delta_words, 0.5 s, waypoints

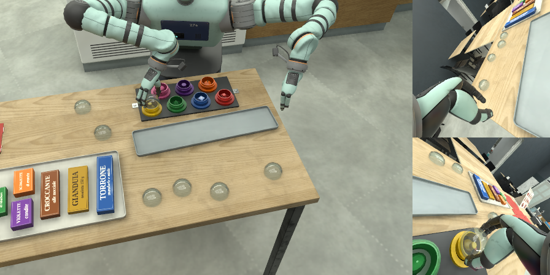R -159 965 1000, 0 100 0, -65 0 -76, 53, tips 13 8 104, 18 74 105, 4 73 105. L 281 890 915, 0 100 0, 27 0 96, 8, tips 13 -25 105, 13 -54 106, 5 -37 62. Base. Camera 1822, 3 76 65, 100 -3 0

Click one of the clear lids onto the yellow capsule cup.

R down 11 close 15t501512499i500493500m500495499 L right 0 open 1t500500500i500500500m500500500
